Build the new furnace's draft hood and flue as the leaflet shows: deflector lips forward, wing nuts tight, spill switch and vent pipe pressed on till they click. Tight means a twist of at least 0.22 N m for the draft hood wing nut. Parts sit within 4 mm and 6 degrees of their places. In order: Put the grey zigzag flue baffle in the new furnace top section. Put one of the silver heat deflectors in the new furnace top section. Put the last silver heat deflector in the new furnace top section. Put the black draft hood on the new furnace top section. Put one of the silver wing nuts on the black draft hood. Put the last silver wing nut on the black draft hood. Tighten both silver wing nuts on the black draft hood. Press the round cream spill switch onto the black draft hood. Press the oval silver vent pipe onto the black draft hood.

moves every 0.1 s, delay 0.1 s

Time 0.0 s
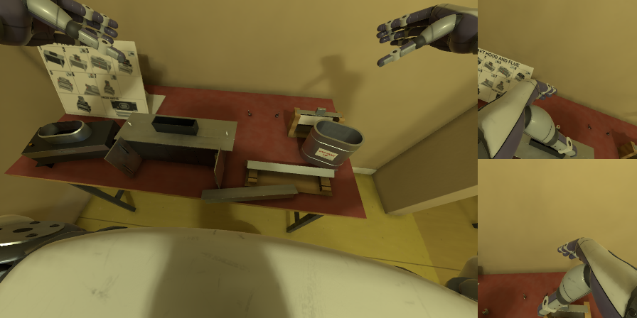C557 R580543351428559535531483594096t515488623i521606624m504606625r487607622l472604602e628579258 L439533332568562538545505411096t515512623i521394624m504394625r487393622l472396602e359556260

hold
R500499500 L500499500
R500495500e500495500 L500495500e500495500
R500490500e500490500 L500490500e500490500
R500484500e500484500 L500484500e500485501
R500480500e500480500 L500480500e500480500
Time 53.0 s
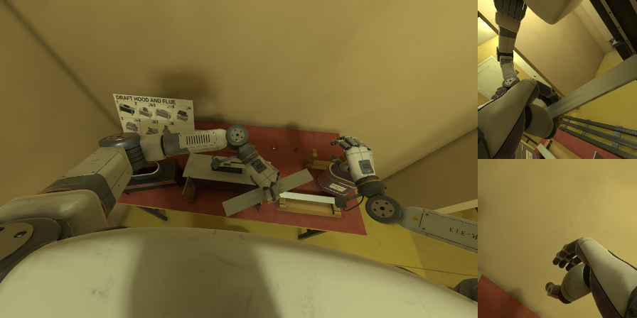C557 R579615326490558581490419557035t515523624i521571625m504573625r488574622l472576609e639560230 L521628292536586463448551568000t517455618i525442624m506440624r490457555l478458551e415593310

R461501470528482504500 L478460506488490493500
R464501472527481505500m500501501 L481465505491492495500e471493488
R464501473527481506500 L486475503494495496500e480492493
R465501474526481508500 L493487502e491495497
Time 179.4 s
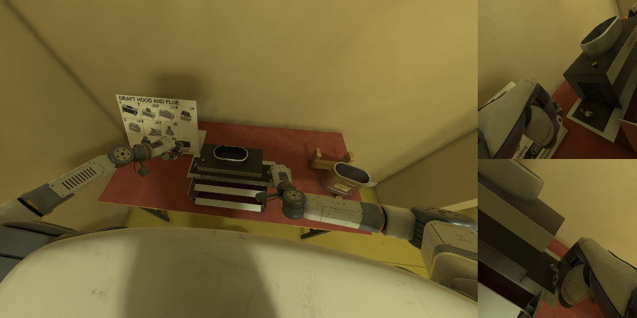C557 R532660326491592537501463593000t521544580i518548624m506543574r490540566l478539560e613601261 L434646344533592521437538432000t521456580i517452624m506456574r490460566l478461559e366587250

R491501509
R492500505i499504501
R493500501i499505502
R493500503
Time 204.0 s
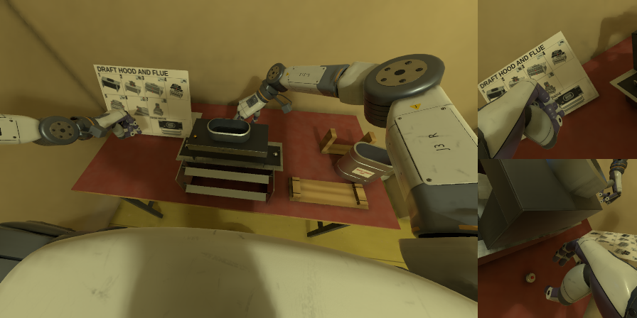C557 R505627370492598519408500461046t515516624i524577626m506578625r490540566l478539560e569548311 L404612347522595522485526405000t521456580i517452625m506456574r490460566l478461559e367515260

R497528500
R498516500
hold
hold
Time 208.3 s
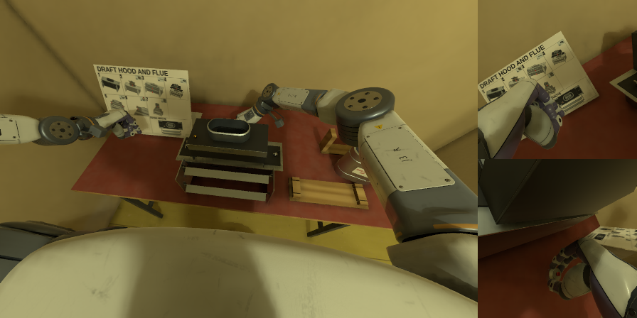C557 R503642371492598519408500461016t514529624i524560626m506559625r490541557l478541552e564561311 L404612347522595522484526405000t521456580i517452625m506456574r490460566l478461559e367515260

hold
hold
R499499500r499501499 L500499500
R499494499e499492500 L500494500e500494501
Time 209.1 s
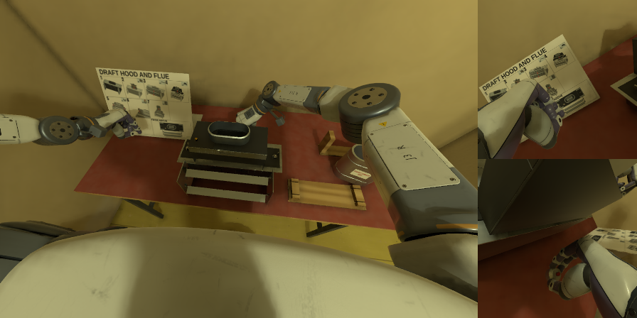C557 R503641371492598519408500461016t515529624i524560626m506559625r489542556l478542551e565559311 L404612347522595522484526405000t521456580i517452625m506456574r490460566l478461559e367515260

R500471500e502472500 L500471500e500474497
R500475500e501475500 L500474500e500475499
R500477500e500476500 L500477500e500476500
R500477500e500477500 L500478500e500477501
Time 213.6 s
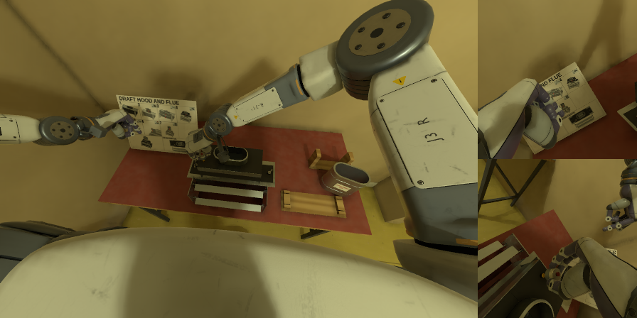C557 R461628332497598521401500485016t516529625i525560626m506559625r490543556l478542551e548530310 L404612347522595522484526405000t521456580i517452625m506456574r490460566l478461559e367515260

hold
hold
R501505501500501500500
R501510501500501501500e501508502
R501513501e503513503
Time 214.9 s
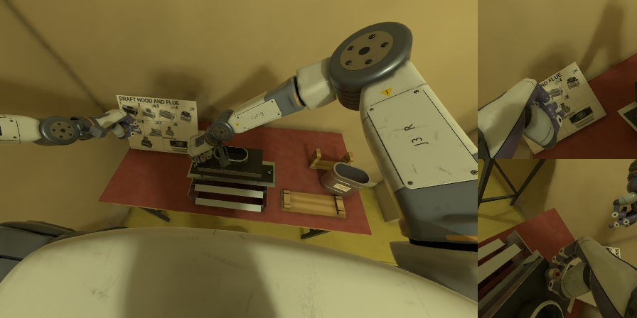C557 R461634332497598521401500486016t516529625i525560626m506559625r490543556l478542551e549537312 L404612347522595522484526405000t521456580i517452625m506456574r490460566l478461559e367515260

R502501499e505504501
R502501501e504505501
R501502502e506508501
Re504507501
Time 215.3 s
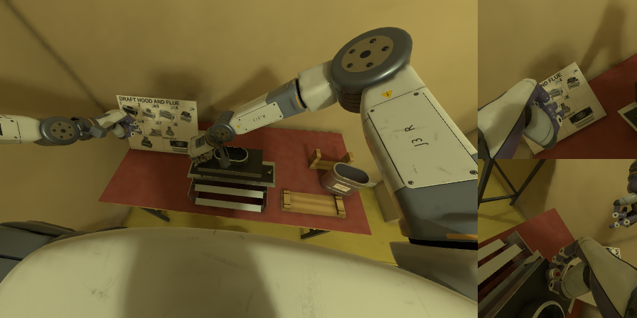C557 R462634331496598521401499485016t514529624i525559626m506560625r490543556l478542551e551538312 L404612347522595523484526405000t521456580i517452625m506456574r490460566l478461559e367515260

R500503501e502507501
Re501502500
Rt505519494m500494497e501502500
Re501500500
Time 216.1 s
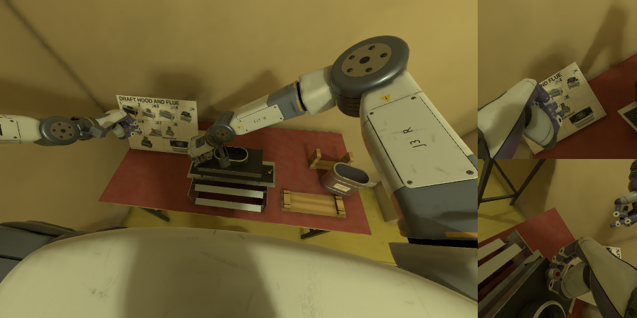C557 R461635332497598521401500486016t515529624i525560626m507560625r490543556l478542551e552541312 L404612347522595522484526405000t521456580i517452625m506456574r490460566l478461559e367515260

R501507500t505526491i496482493e501509501
R501509500t505526490e502511501
R501509500e502511501
R501509500e500510501
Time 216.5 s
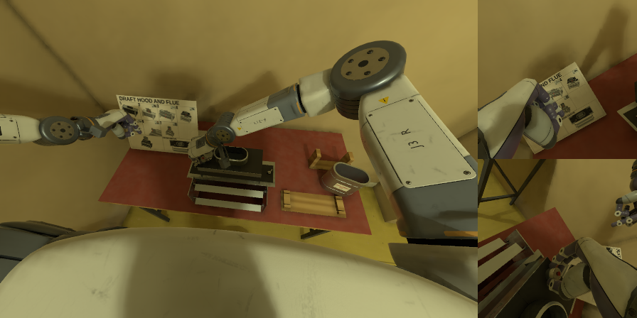C557 R461636332496598521401499486014t515531624i524559626m506559625r490543556l478542551e552543313 L404612347522595523484526405000t521456580i517452625m506456574r490460566l478461559e367515260

Rt504522492i496483493m499489495e500508501
Rt501522492i497487495m500488495
Rm500489495
hold
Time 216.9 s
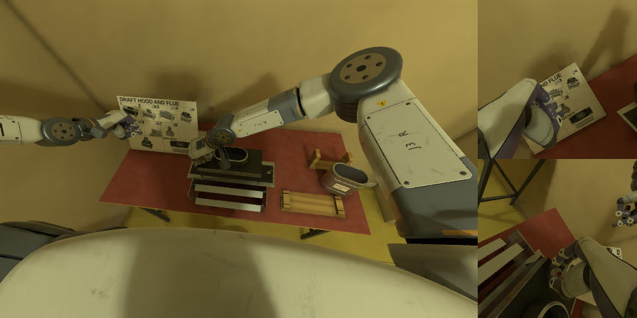C557 R461637332496598521401499485008t517534623i524556625m506558625r490543556l478542551e553545313 L404613347522595523485526405000t521456580i517452625m506456574r490460566l478461559e367515261

hold
R500504501e501504500
R500501501e504504500
R500499502e507505500
R500498502500500500500e507505500
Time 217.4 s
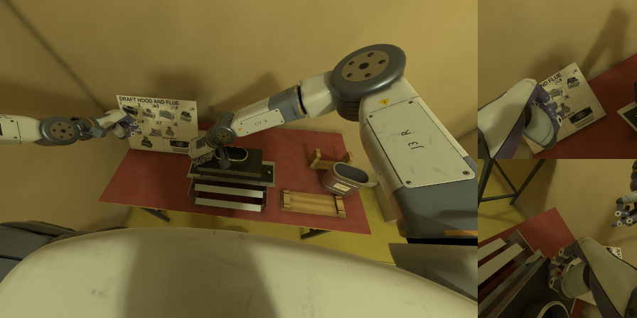C557 R462636332497598521401500486010t516533623i525557626m505559625r490543556l478542551e554544313 L404612347522595522484526405000t521456580i517452625m506456574r490460566l478461559e367515260

R499498502e505504500
R499498502e502502500
hold
hold
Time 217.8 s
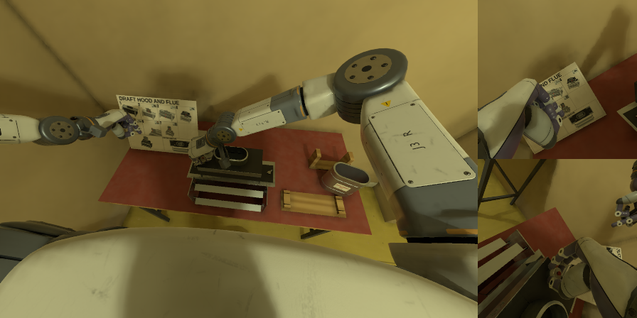C557 R462636331497598521401500486011t517533624i526558626m505560626r490543556l478542551e555545313 L404612347522595523484526405000t521456580i517452625m506456574r490460566l478461559e367515260

hold
R499500502t501519493i496488495m500490495e502502500
Rt500507499i498496499m500497499e504505500
Rt500499500i500501500m500501500
R499499502t500497500i500503500m500504500
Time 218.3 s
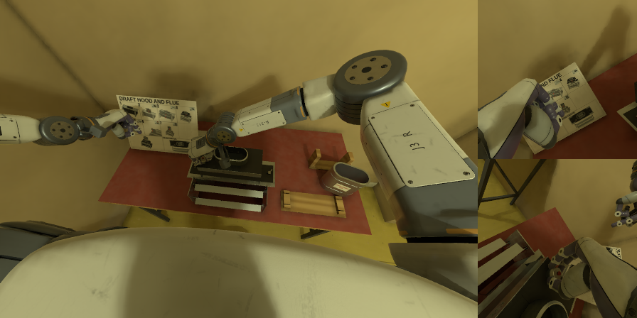C557 R462636331497598521401500486012t517532624i526559626m505560626r490543556l478542551e555546313 L404612347522595523484526405000t521456580i517452625m506456574r490460566l478461559e367515260

R499489502t500495500i500505500m500506500e505500500
R499477501t499483500i500518499m500518500r500498503l501498502e510492499
R500464498t499482500i499522498m501517500r500499503l500499502e510480498
R503460495499502501500t499489500i498515499r500498506l500498505e511474497
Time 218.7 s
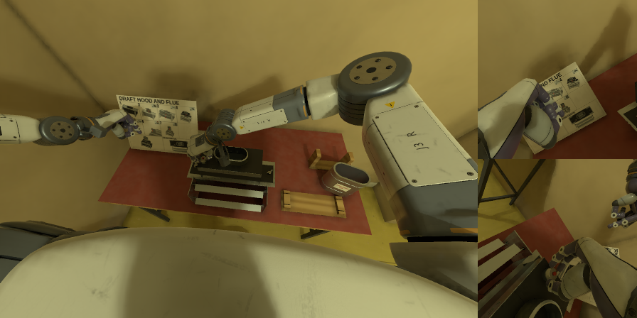C557 R462632332497598521401500486027t516525624i526566626m505567626r490543557l478541552e558546312 L404612347522595522485526405000t521456580i517452625m506456574r490460566l478461559e367515260

R516464504497509505500i498505500m501504500r500499503l500500504
R530476516494516510500i498499500r500500502l500499503
R538484522493521513500i499498500r500500502l500500502e543483490
R539488521493522513500e521459487
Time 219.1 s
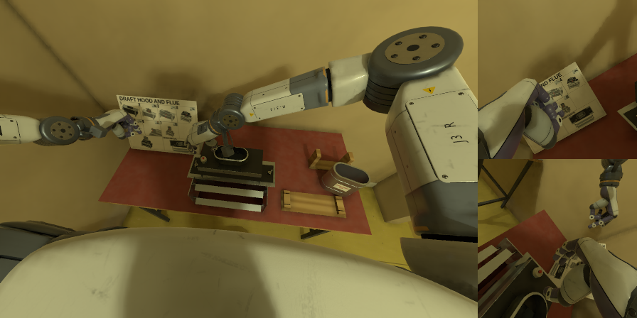C557 R467619334493598518400493496051t516514624i524581625m506579626r490541562l478540556e567537311 L404612347522595523485526405000t521456580i517452625m506456574r490460566l478461559e368515260

R540489518493523512500r500500502l501500502e498438482
R544488519494527511500r500500502e491436480
R548490519494530509500r500500502e498453481
R552492518494531508500l500500501e507468483
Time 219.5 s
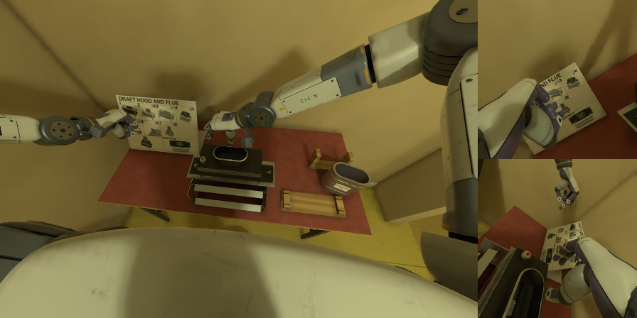C557 R482614341481597513407478529050t515514624i524579625m506579626r490541564l478540558e570518305 L404612347522595522484526405000t521456580i517452625m506456574r490460566l478461559e367515260

R555496516493531507500r500499501e521483485
R557498513493531505500r500499501e534494486
R556501508492531503500e542502486
R558503505491530502500e544506484
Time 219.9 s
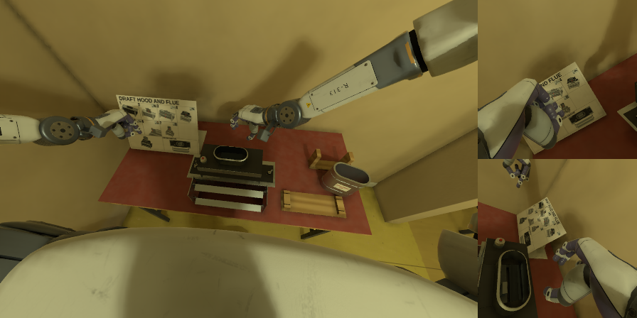C557 R503611347477596514430473566050t515514624i524579625m506579626r490540566l478539559e578510298 L404612347522595522484526405000t521456580i517452625m506456574r490460566l478461559e367515260

R558507501490529501500e544508482
R559508500490527501500e542510480
R558510498490525500500e541512479
R559512496490524500500e540514477
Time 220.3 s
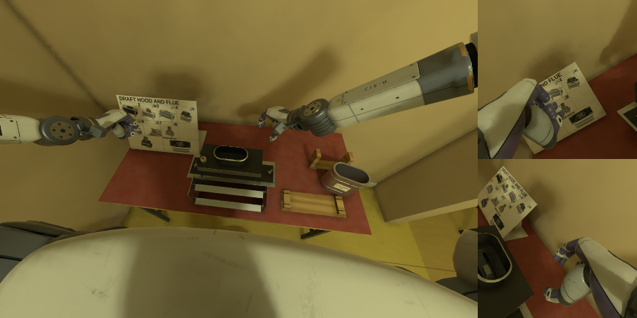C557 R526613348479597511461482590050t515514624i524579625m506579626r490540566l478540559e596513292 L404612347522595523485526405000t521456580i517452625m506456574r490460566l478461559e367515260

R557513494491521500500e538516476
R557514492491519500500e537518474
R556515491492518500500e536520472
R556516490493517500500e534521470
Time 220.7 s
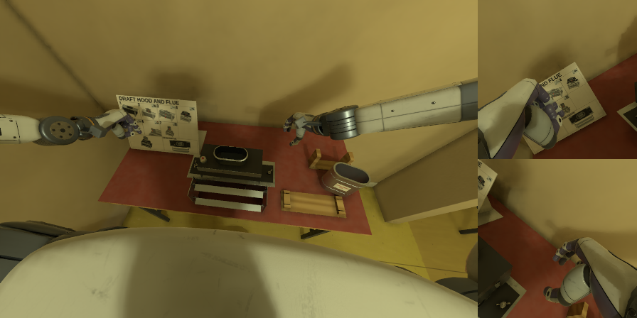C557 R549618346481598504490494599050t515514624i524579625m506579626r490540566l478540559e612520282 L404612347522595522484526405000t521456580i517452625m506456574r490460566l478461559e367515260

R557518489494515500500e533525467
R556519488495514500500e533530463
R555520488497513500500e532536460
R554521487498512500500e529539457
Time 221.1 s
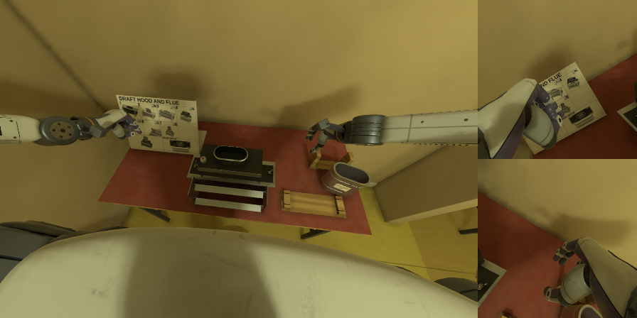C557 R570625342481598500511502599050t515514624i524579625m506579626r490540566l478540559e625529269 L404612347522595522485526405000t521456580i517452625m506456574r490460566l478461559e367515260

R555523486499511500500e524540456
R553524485500510500500e519535457
R553526485501510501500e515533459
R552526485502509502500e510528461 Le500499500
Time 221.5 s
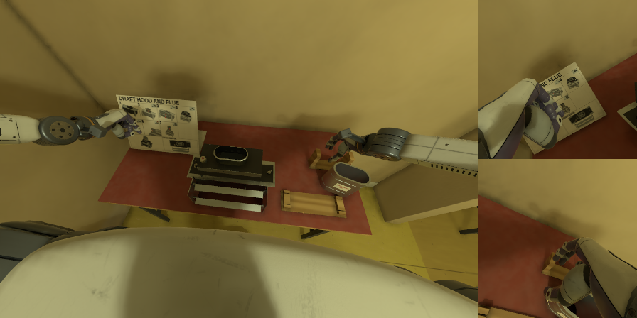C557 R591633337481598501526504596050t515514624i524579625m506579626r490540566l478540559e635544252 L404612347522595522484526405000t521456580i517452625m506456574r490460566l478461559e367515260

R550527485502509502500e506521467
R546525486503508502500
R540523488504507502500
R534520490504506502500
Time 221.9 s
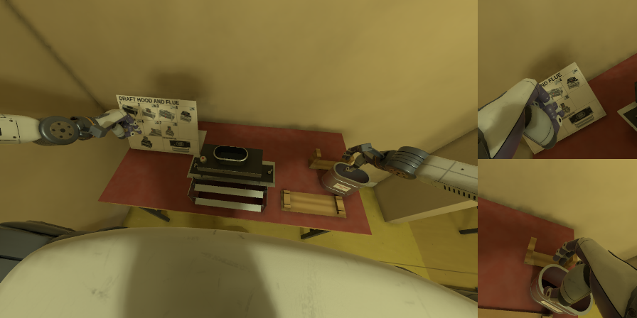C557 R611644331478597506537503593050t515514624i524579625m506579626r490540566l478540559e638553240 L404612347522595522484526405000t521456580i517452625m506456574r490460566l478461559e367515260

R523514493503505501500
R512508496
hold
hold
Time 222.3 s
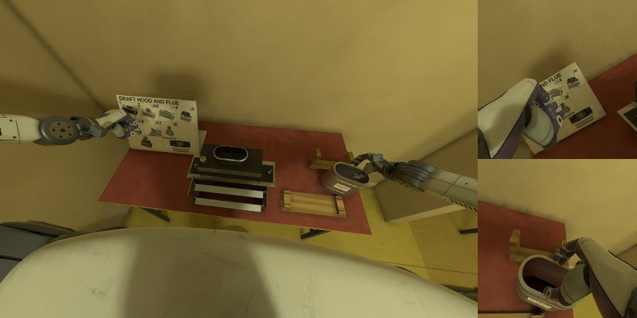C557 R621650328477597511543500590050t515514624i524579625m506579626r490540566l478540559e639555236 L404612347522595522484526405000t521456580i517452625m506456574r490460566l478461559e367515260

hold
Rt500499500i500501500
Rt499494501i500508502m500504500r500499505l501499501
Rt499485501i499516502m499513501r500501525l502497513
Rt500478499i498522499m498522500r497527550l499509538
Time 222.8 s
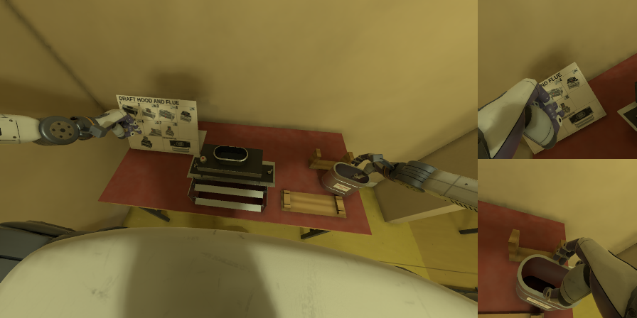C557 R621650328477597511543500590057t515511625i524585627m506581626r490539569l479539560e639555236 L404612347522595522484526405000t521456580i517452625m506456574r490460566l478461559e367515260

Rt501480498i497515498m498522499r497560549l493541547
Ri498510498r497559530l491562530
Ri499505499m499507499r500542506l494554506
Rr501517498l499527495
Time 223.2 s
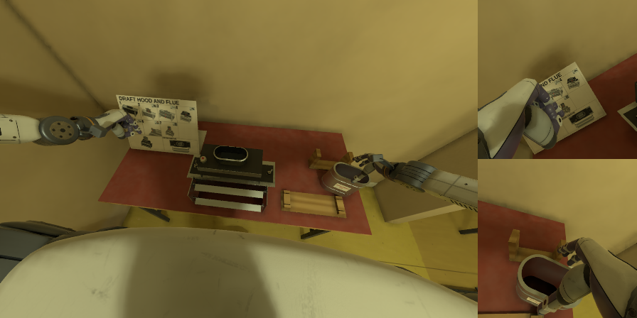C557 R621650328477597511543500590096t515488623i521604625m504605625r487595624l472585609e639555236 L404612347522595522484526405000t521456580i517452625m506456574r490460566l478461559e367515260

Rr501508498l501511495
R500505501
R500514501500499501500
R500522501
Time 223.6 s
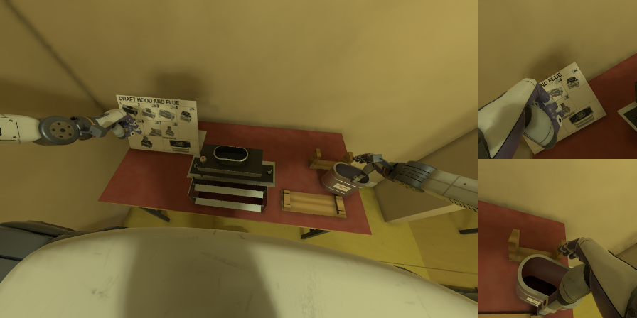C557 R621651328477597511543500590096t516488623i521606624m504606625r488606621l472603603e639555236 L404612347522595522484526405000t521456580i517452625m506456574r490460566l478461559e367515260

R500527501
R500526500
R499522500
R500515500
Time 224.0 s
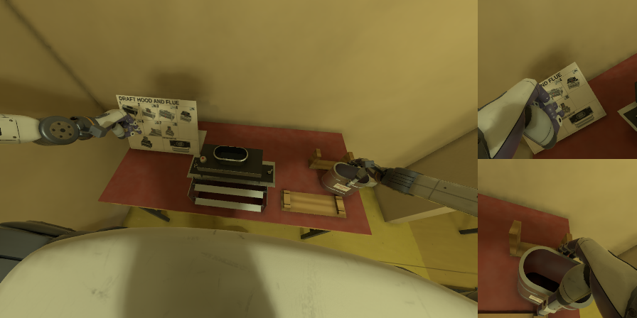C557 R621661328476597511542500591096t516488623i521606624m504606625r488607621l472604602e638559241 L404612347522595522484526405000t521456580i517452625m506456574r490460566l478461559e367515260

hold
hold
Rt499500500l499500500
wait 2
Ri500492501m500495500r500494500
Ri500490501
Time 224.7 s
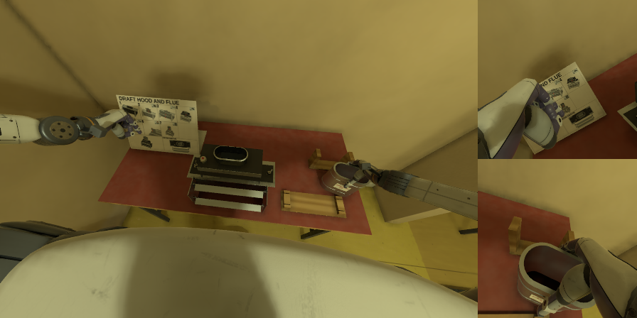C557 R621663329477597511542500591096t515487623i521606624m504606625r488607621l472605602e637561242 L404612347522595522484526405000t521456580i517452625m506456574r490460566l478461559e367515260

Rm500495500r500494500
Ri500493500m500495500r500494500
Ri500493500m500495500r500494500
Ri500498500m500495500r500494500
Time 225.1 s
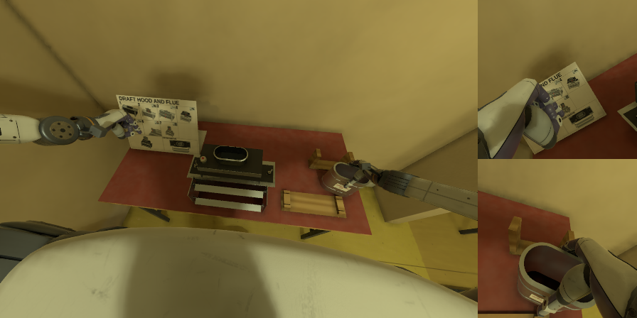C557 R621663329477597511542500591096t515487623i521595625m504600625r488599621l472605602e637561242 L404612347522595522484526405000t521456580i517452625m506456574r490460566l478461559e367515260

Rt500501500m500495500r500494500
Rm500495500r500494500
Rm500495500r500499500
Rm500495500
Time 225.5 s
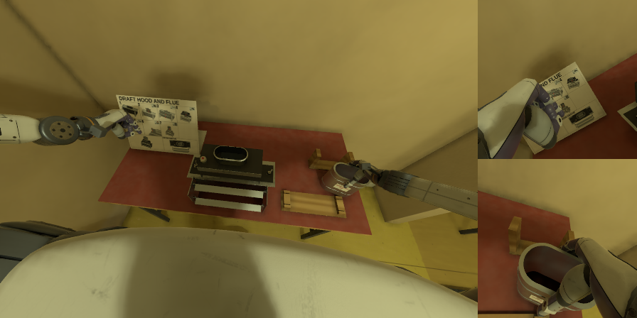C557 R621663329477597511542500591091t515488623i521594625m504594625r488593621l472604602e637561242 L404612347522595522484526405000t521456580i517452625m506456574r490460566l478461559e367515260

Rt500513503i500494501m500498500r500498500l500499501
Rt500529504i500486501m500494500r500496501l500498501
R500494500t501544502i500478500m500489500r500494501
R500484500t501546499i499474499m500486499r500492500
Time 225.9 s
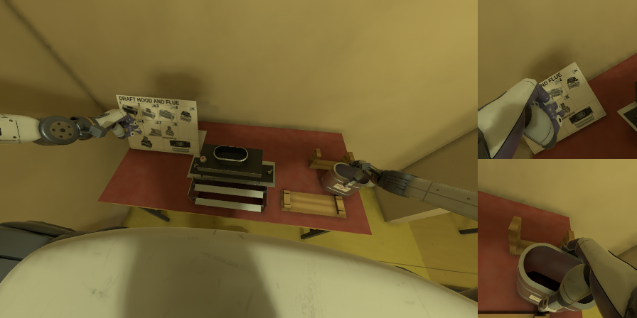C557 R621663329476597511542500591083t516495624i521593625m504593625r488593621l472603603e637561242 L404612347522595522484526405000t521456580i517452625m506456574r490460566l478461559e367515260

R500475501m500485499r500492500
R500470500
R500474500m501485498r501492500
R500485500t500539498
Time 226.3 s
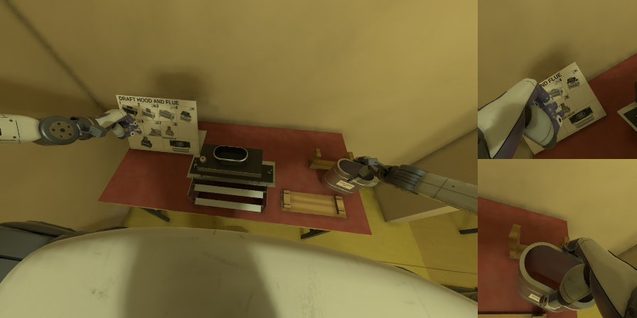C557 R621654328476597511543500590079t516500625i520593625m503593626r487593622l472602603e638557239 L404612347522595522484526405000t521456580i517452625m506456574r490460566l478461559e367515260

R500495500
hold
hold
R489487500
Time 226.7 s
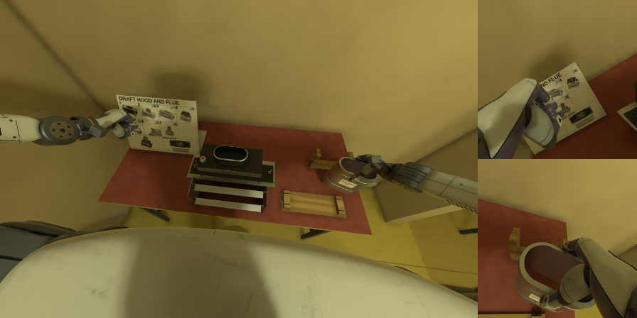C557 R621652328476597511543500591079t516500625i520593625m504593626r487593622l472602603e638556237 L404612347522595522484526405000t521456580i517452625m506456574r490460566l478461559e367515260

R478475501500499500500
R465464503500498500500t499539498
R458462502499497500500
R452460503500496500500
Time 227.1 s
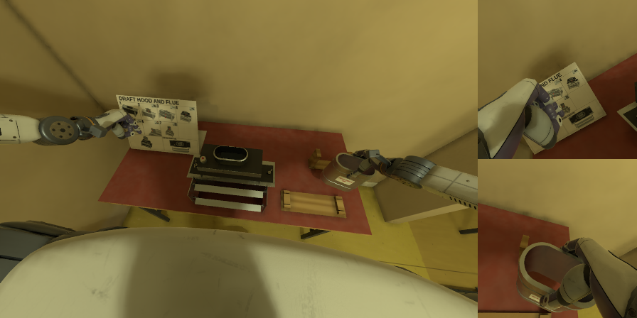C557 R612643329476597511541500591079t516500625i520593625m504593626r487593622l472602603e639554235 L404612347522595522484526405000t521456580i517452625m506456574r490460566l478461559e367515260

R450461503500496500500e500493508
R449463504500496500500e499492514
R448464504500496500500e498492520
R448465503500496500500e497493523
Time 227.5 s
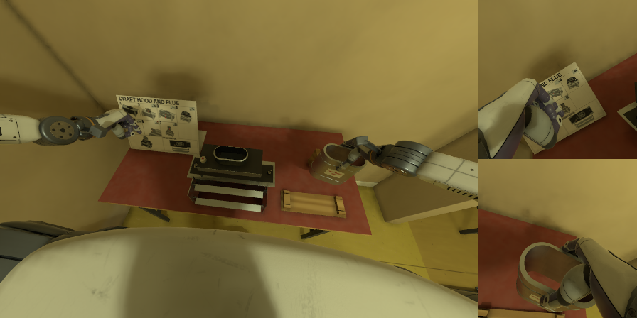C557 R592628330476597509537500593079t516500625i520593625m504593626r487593622l472602603e638552237 L404612347522595522484526405000t521456580i517452625m506456574r490460566l478461559e367515260

R447465503500495500500t498538498e495491527
R447466503500495500500e493490532
R446467504500495500500e490487538
R446468504500495500500
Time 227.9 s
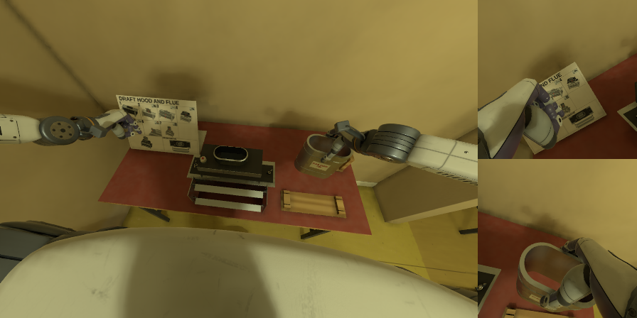C557 R572615331476597508531500595079t515500625i520593625m504593626r487593622l472603603e637548248 L404612347522595522484526405000t521456580i517452625m506456574r490460566l478461559e367515260

R445469504499495500500
R445470503499495500500
R444471503500495500500e474482547
R443471503500495500500e470479547
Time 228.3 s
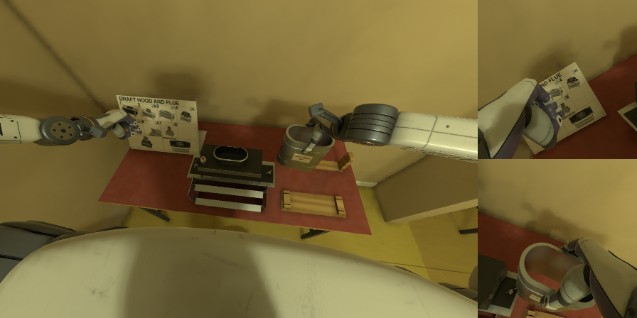C557 R551604332475597506525500597079t515500625i520593625m504593626r487593622l472603603e630544264 L404612347522595522484526405000t521456580i517452625m506456574r490460566l478461559e367515260

R443473504500496500500e466478546
R443474504500496500500e462479544
R442476504500495500500e457481542
R441479504500495501500e456482538
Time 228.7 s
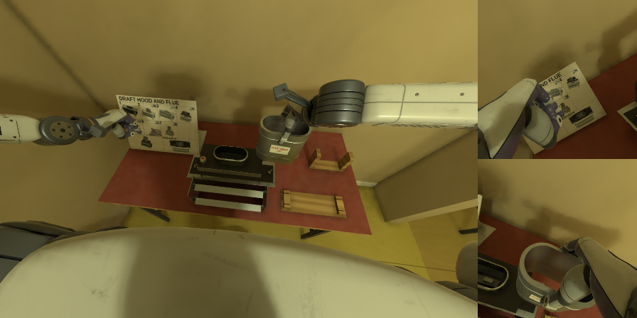C557 R526593334475597504518500598079t515500625i520593625m504593626r487593622l472603603e613533286 L404612347522595522484526405000t521456580i517452625m506456574r490460566l478461559e367515260

R440482503500496501500e452485536
R439486503500497500500e447488535
R441493503500497500500e447493531
R446503503501497500500e451499526
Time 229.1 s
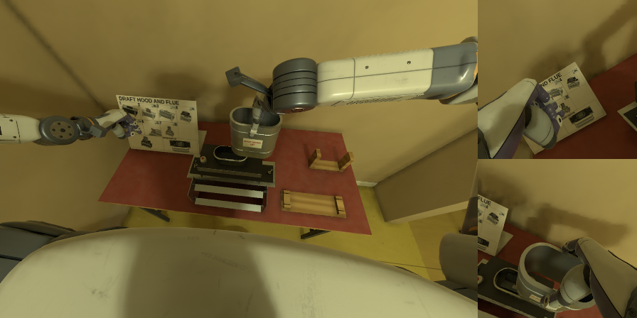C557 R503587335475597503514501599079t515500625i520593625m504593626r487593622l472603603e594529300 L404612347522595522484526405000t521456580i517452625m506456574r490460566l478461559e367515260

R455512503501497501500e456506521
R469519502t500537499i501473499l499499501e469511515
R482521501500499500500e481512510
R492515500500499500500e491508505
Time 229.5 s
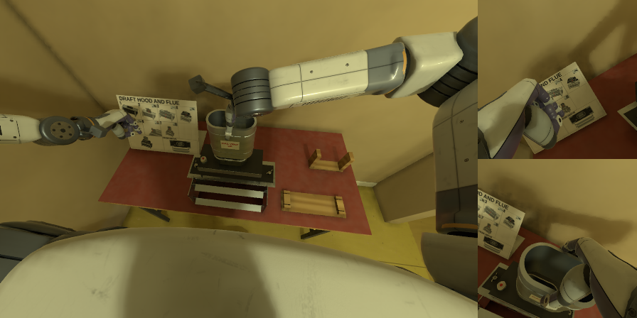C557 R489593336475597503511500599079t515499625i521593625m504593626r488593622l471603603e582531305 L404612347522595522484526405000t521456580i517452625m506456574r490460566l478461559e368515260

R498505500
Rl500497502
hold
hold
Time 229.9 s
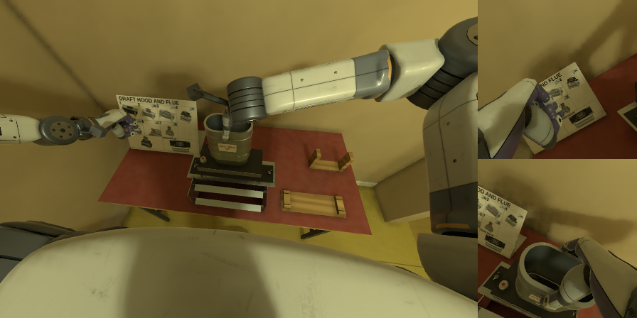C557 R488595336475597503510500599079t515499625i521593625m504593626r488593622l471603603e579533307 L404612347522595522484526405000t521456580i517452625m506456574r490460566l478461559e367515260

hold
R500504500501501499500
R500507500502502499500
R500509500
R500507500
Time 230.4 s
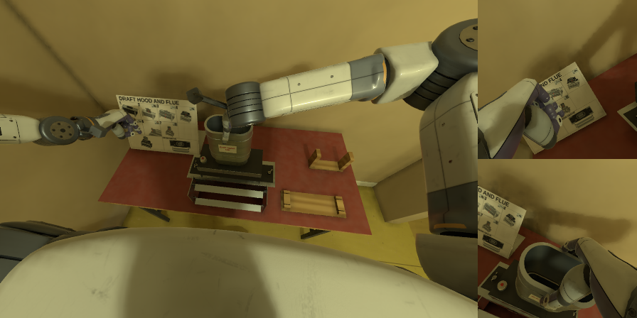C557 R488597336475597505512498599079t515499625i521593625m504593626r488593622l471602603e579533307 L404612347522595522484526405000t521456580i517452625m506456574r490460566l478461559e367515260

R500506500500500499500
R500507500
R500511500i499473499m500485499l501498501
R500515499
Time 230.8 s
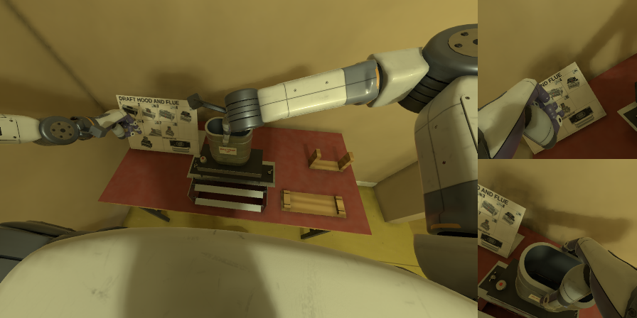C557 R488601337476597505512498599079t515499625i521593625m504593626r488593622l471602603e578535308 L404612347522595522484526405000t521456580i517452625m506456574r490460566l478461559e367515260

R500517499
R500515500
R500510500
hold
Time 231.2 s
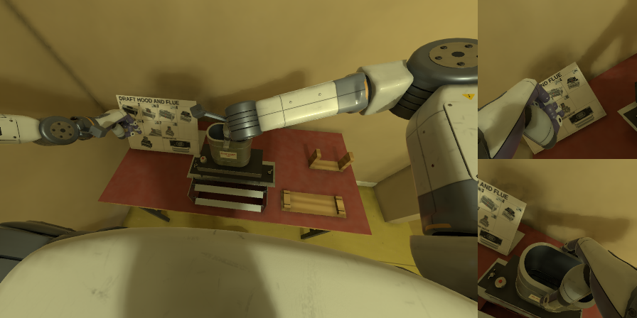C557 R488607336476597505512498599079t515499625i521593625m504593626r488593622l472602603e577540309 L404612347522595522484526405000t521456580i517452625m506456574r490460566l478461559e367515260

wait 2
Rt498536499l501498501
R501499500
R501503500e499499500
R500507500e498501501
R500508499e497504501
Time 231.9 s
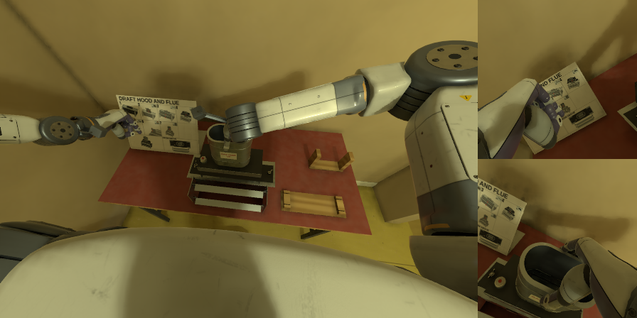C557 R488608336476597505512498599079t515499625i521593625m504593626r488593622l472602603e577540309 L404612347522595522484526405000t521456580i517452625m506456574r490460566l478461559e367515260

R500510500e499506501
Re499504500
Le500500499
R501510500
